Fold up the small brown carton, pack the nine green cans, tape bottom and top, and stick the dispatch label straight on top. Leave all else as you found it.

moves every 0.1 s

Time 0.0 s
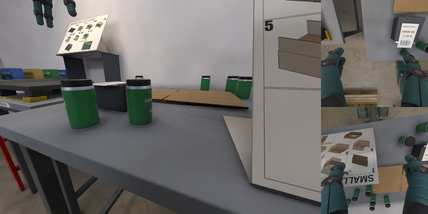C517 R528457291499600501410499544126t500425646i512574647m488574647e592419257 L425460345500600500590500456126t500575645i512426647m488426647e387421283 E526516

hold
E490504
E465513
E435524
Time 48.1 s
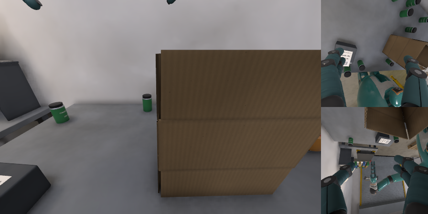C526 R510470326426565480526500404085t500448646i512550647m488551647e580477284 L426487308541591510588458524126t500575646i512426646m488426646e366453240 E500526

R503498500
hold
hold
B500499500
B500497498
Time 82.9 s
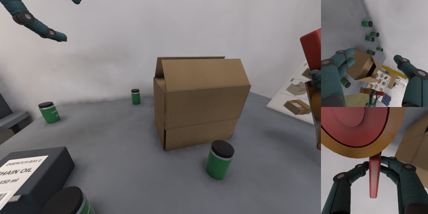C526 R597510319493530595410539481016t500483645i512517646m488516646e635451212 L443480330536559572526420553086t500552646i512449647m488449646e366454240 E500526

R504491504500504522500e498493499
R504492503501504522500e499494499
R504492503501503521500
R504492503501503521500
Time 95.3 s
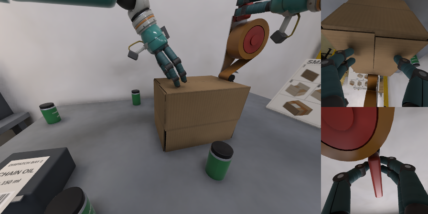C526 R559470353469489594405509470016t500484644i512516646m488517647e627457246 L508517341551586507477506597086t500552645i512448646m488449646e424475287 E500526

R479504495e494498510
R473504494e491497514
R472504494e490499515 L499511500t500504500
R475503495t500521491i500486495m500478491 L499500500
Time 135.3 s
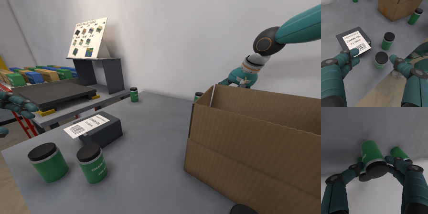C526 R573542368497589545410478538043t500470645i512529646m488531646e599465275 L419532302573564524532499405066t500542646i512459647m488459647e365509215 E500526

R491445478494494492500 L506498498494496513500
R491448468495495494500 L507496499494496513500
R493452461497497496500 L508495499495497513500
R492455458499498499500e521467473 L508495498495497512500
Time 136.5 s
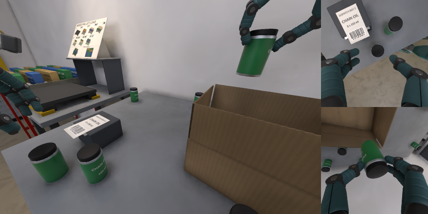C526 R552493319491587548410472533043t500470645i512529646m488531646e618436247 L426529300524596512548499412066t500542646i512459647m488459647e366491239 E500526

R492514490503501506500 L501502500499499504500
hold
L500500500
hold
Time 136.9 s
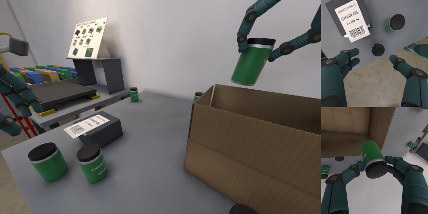C526 R549497316486584552412465533043t500470645i512529646m488531646e620437246 L426529300518598511550500413066t500542646i512459647m488459647e367491240 E500526

R499503500 L500501500
R498518501 L502507498
R497534502500501500500e496508512 L504515496
R497544503 L506523495
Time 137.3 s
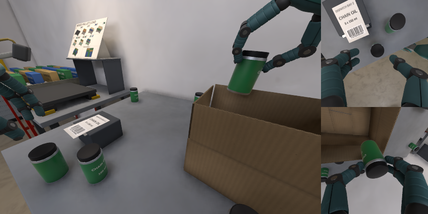C526 R548505316486585551413465534043t500470645i512529646m488531646e619439249 L427532299518598511550500413066t500542646i512459647m488459647e367492240 E500526

R498545505 L506528494
R500545505 L504530496500500500500
R500543505 L502530498
R500539503 L500526500
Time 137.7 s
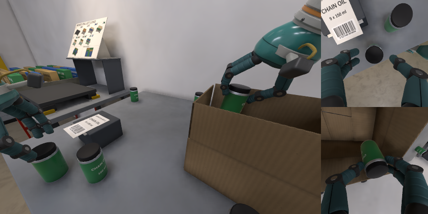C526 R548525318486585551413465534043t500470645i512529646m488531646e617448256 L429545298518598510550500413066t500542646i512459647m488459647e368498237 E500526

R500535501e495517511 L499519500
R500533501 L500510499
R499533501
R500531500
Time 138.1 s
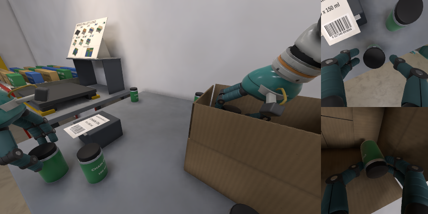C526 R548538319486585551413465534043t500470645i512529646m488531646e616456260 L429550298518598511550500413066t500542646i512459647m488459647e368500236 E500526

R500526500 L500500500
R499521500
R500516500
R500508500
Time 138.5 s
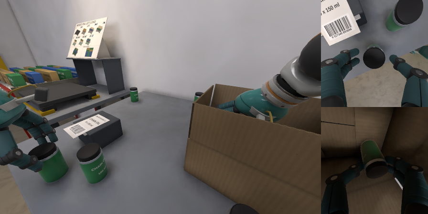C526 R548550319486585551413465534043t500470645i512529646m488531646e615463263 L429550298518598511550500413066t500542646i512459647m488459647e368500236 E500526

hold
hold
hold
R500500500t500509498i500494499m500492499 Lt500492500i500508500m500508500
Rt500501500i500499500m500499500 Lt500488500i500512500m500512500
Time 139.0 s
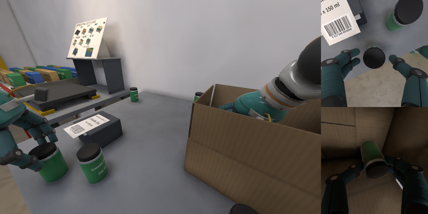C526 R548551319486585551413465534043t500469645i512529646m488531646e615463263 L429550298518598511550500413064t500541646i512460647m488460647e368500236 E500526

Rt500499500i500501500m500502500 Lt500488500i500512500m500512500
Rt500498500i500503500m500503500 Lt500498500i500502500m500502500
Rt500497500i500504500m500504500 Lt500492498i500507498m500507498
Rt500495500i500506500m500505500 Lt500486496i500510497m500511497
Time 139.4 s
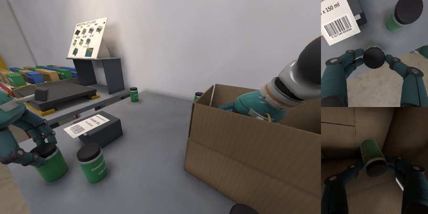C526 R548551319486585551413465534050t500466645i512533646m488535647e615463263 L429550298518598511550500413043t500530645i512471646m488470646e368500236 E500526

Lt500481495i500514497m500515497
hold
hold
Rt500499500 Lt500485496m500512497
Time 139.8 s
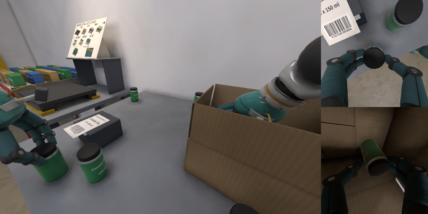C526 R548551319486585551413465534057t500463645i512536646m488538647e615463263 L429550298518598511550500413040t500529645i512472646m488471646e368500236 E500526

R501494499 L500492500t500487497i500510498
R502483498 L500478500m500511498
R503470497e504477491 L504461501499500499500t500488497i500509498m500510498
R503460495m500499500 L511448500497500498500i500508498
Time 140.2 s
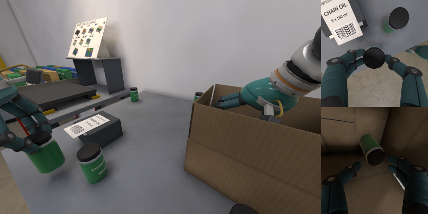C526 R548544319486585552413465534058t500462645i512537646m488538647e616458260 L429541298519598510550499413040t500529645i512472646m488471646e368496238 E500526

R502454494 L523444499496501498500t500489497m500509498
R501454494 L535449498495501498500
R501453494 L545456498496501498500i500507498e522482542
R501452494 L551463498497501498500t500490497e526476543
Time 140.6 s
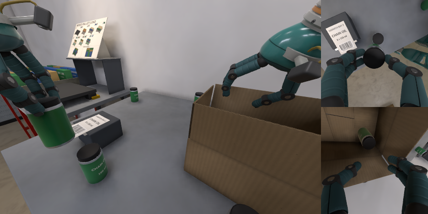C526 R549523316486584552413465534058t500462645i512537646m488538647e619447253 L444519297522597504549493413041t500529645i512472646m488471646e374489253 E500526

R503456497498501499500 L555467498497501499500e531475542
R506464503495502497500 L557470498498501499500e538481541
R512479510492502496500 L558474498499501498500e540479538
R519499516490501496500 L559477499499501498500e542477535
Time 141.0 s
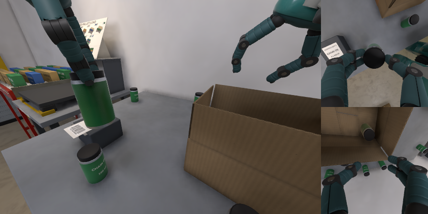C526 R553508318491589544412472538058t500462645i512537646m488537647e619439250 L472505296524597500547489413041t500529645i512472646m488471646e390479271 E500526

R523509518491500497500 L559476499499501499500t500488497i500508498e548479532
R526513516493500499500 L560477499499501499500
R527514514493500500500 L561480498
R528513514493499501500 L561481497500501498500
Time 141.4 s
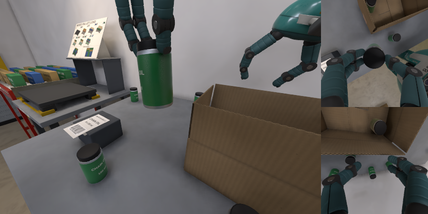C526 R565514324492594533412478541058t500462645i512537646m488537647e619442251 L498496295524597498546487412041t500529645i512472646m488471646e413470284 E500526

R528511514493498501500 L561482498
R529510514493498502500e500504502 L561483498501501499500
R529509513493498503500e500505503 L561483498501501499500
R530507513493498503500 L562484498501501499500
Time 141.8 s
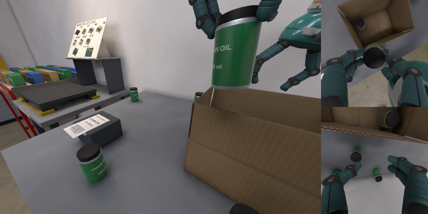C526 R578518330487597522411479541058t500462645i512537646m488537647e619444252 L525488294525597498544487411041t500529645i512472646m488471646e439462288 E500526

R530509513493498503500 L562487497501502499500
R530509514493497504500 L562488497502502498500
R527515512492497506500 L562495497502502498500
R524520511491497507500 L562503497503502498500
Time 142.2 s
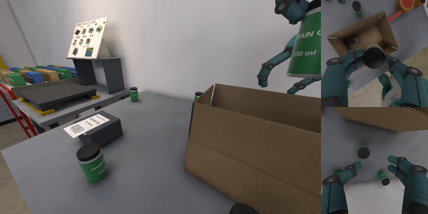C526 R590523335479597509411477540058t500462645i512537646m488537647e618451257 L553485292526597499541488410041t500529645i512472646m488471646e465455282 E500526

R518522508492497506500 L551513497504502499500
R509520505494498505500 L531523498504502499500
R503514502496499503500 L513521500
L503510501
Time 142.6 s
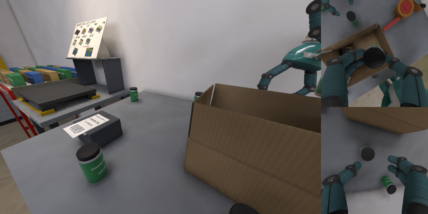C526 R594531336472596500412474539058t500462645i512537646m488537647e614459263 L565493291527596502539491409041t500529645i512472646m488471646e478456277 E500526

hold
hold
hold
hold
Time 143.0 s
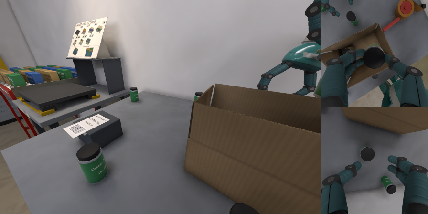C526 R594531336472596500412474539058t500462645i512537646m488537647e614459263 L565493291527596502539491409041t500529645i512472646m488471646e478456277 E500526

R500508498t500496500i500504500m500504500 L501518499500501499500
R500515495 L503537496500502500500
R501523493m500503500e502506498 L503546496500502500500
R501527493e501507499 L504545497
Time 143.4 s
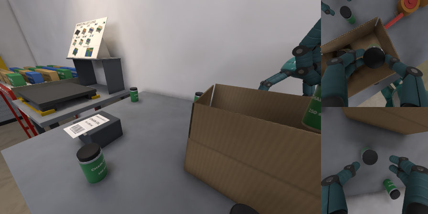C526 R594538334472596501412475539064t500459645i512540646m488541647e615461262 L566509290528596502537491408041t500529645i512472646m488471646e477464278 E500526

R500531495 L503545497
R499532497 L502544497e501529500
R500525500 L502539498
R500519500 L501535499
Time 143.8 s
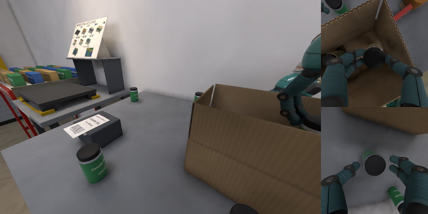C526 R594551333472596500412475539065t500458645i512540646m488541647e614467263 L567528289528596502537491408041t500529645i512472646m488471646e477476277 E500526

R500509500 L501532499
L501532499
L501530499
L500526499
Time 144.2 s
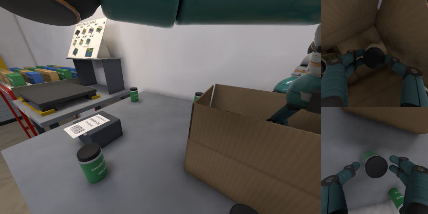C526 R594552333473596500412475539065t500458645i512540646m488541647e614468264 L568542289528596502537491408041t500529645i512472646m488471646e478483276 E500526

L500521499
L500516500
L500508500
L500502500
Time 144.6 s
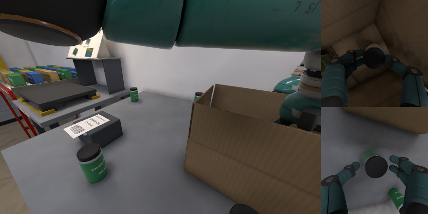C526 R594552333473596500412475539065t500458645i512540646m488541647e614468264 L568547289528596502538491408041t500529645i512472646m488471646e478487275 E500526

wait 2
Rt500504500i500496500m500496500 L500500500t500492498i500506499m500507499
Rt500512500i500488500m500488500 Lt500497500i500502500m500502500
Rt500512500m500488500 Lt500501500i500499500m500499500
Rt500501500i500499500m500499500 Lt500502500i500498500m500498500
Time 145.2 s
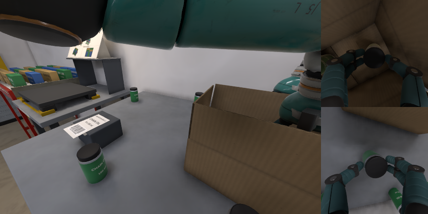C526 R594552333473596500412475539047t500467645i512532646m488532647e614468264 L568548289528596502538491408043t500530646i512471647m488470647e478487275 E500526

Rt500505499i500496499m500496499 Lt500503500i500497500m500497500
Rt500511497i500492498m500491498 Lt500504500i500496500m500496500
Rt500519495i500486497m500485497 Lt500506500i500494500m500494500
Lt500506500i500494500
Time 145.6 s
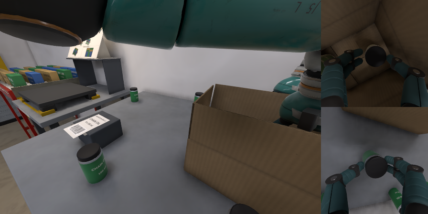C526 R594552333473596500412475539042t500470645i512529646m488531646e614469264 L568547289528596502538491408053t500536645i512466647m488465647e478487275 E500526

Rt500517496i500488498m500485497 Lt500504500
Lt500501500
R500497500 L500498501
R500485501 L498489501
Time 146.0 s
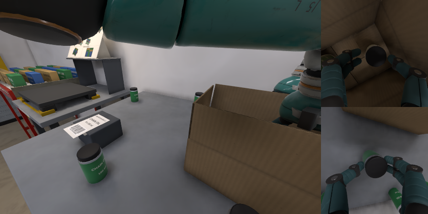C526 R594552333473596500412475539042t500470645i512528646m488530646e614468264 L568547289528596502538491408058t500538646i512463646m488463647e478487275 E500526

R500471501 L497477502
R499464500 L496464503
R496463498500500501500t500516495m500487497e503479494 L496456503
R495463497501500501500 L496453503
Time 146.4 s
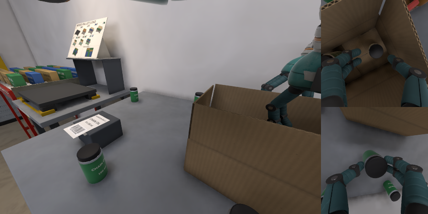C526 R593536333472596501412474539042t500470645i512528646m488530646e616461261 L566530290528596502537491408058t500538646i512463646m488463647e476479278 E500526

R493464496501500501500t500515496i500490498 L496453503
R490465495 L495453503
R488465495500500501500 L494453502499498500500
R487465495501500501500 L487458499498488500500e491480504
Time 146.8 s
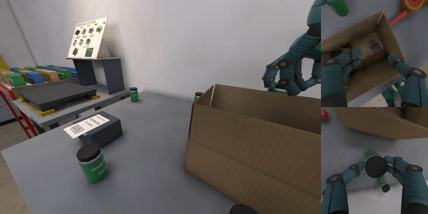C526 R589523331471596502412473539042t500470645i512528646m488530646e618454257 L564512291528596502539491408058t500538646i512463646m488463647e475467279 E500526

R487466494 L477466496497477501500e482486508
R485467493500500501500 L462481493496472500500
R483468492500499501500e500484493 L449496492496471500500
R481467492501499501500 L443506494497473501500
